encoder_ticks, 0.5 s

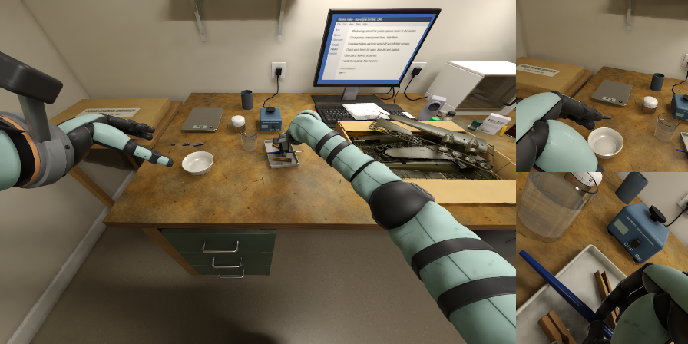R joints 90 26 -46 44 69 -69 46, 779 -87 16, -1 9 -100, 99 13 0, 0, tips 15 29 90, 16 46 91, 5 38 54. L joints 25 137 24 142 -118 55 -44, 476 166 284, 46 -58 -67, -78 -62 1, 81, tips 13 10 103, 18 -89 104, 3 -89 105. Torso joints 105. Camera 257 2 450, 69 1 -72, 1 -100 0
3073,2342,1527,2545,2831,1267,2574,0,15,29,90,16,46,91,5,38,54,2333,3608,2316,3662,704,2674,1542,81,13,10,103,18,-89,104,3,-89,105,105

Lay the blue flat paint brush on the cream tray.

3071,2342,1526,2548,2829,1269,2575,5,15,26,90,15,50,91,5,38,54,2332,3608,2317,3661,704,2673,1542,81,13,10,103,18,-89,104,3,-89,105,105
